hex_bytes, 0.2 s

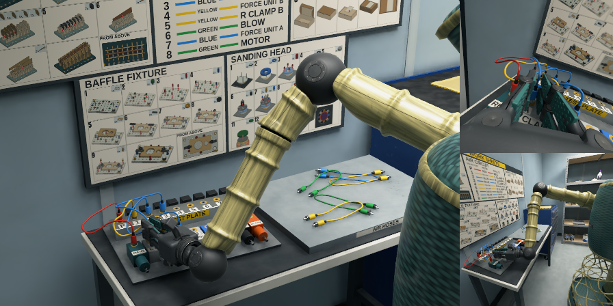R -211 843 1435, -64 5 77, 77 0 64, 12. Base. Camera 931, -1 41 91, 100 2 0

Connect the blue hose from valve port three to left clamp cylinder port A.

7B97FF800800800800FFF800800800
